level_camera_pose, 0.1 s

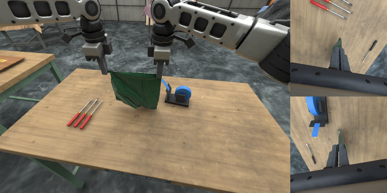R 55 256 405, 1 100 8, -10 8 -99, 5. L -159 254 425, 1 100 7, 9 -7 99, 2. Base. Camera 1325, 0 68 73, 100 0 0
R514564351501600508490508401005 L460563356501600507509493599002 B500500500

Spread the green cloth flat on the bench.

R513568349501599513491513401004 L460568354501599512509488599000
